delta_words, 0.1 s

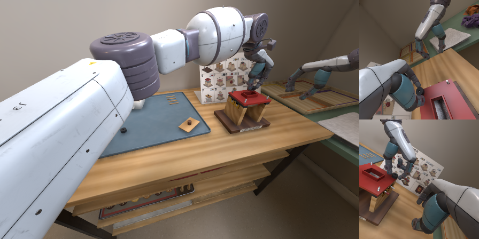R 530 239 501, -6 99 10, -22 -11 97, 45, tips 22 25 153, 29 90 155, 6 91 154. L 363 236 561, 0 100 0, -91 0 -41, 13, tips 21 -35 152, 24 -83 154, 9 -55 87. Camera 405, 0 62 78, 100 0 0

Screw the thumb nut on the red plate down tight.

R close 1t500499500 L right 0 close 13t500490499i501511499m500500500
